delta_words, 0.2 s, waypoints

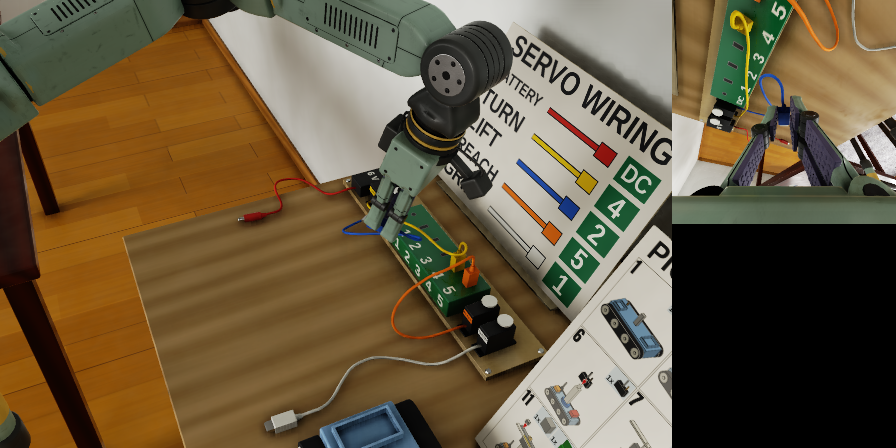R 65 557 649, -25 95 17, -58 0 -82, 15. Base. Camera 678, 0 66 75, 100 0 0

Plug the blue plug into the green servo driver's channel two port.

R right 15 up 6 away 2 cw 16 tipright 1 close 15 B500500500
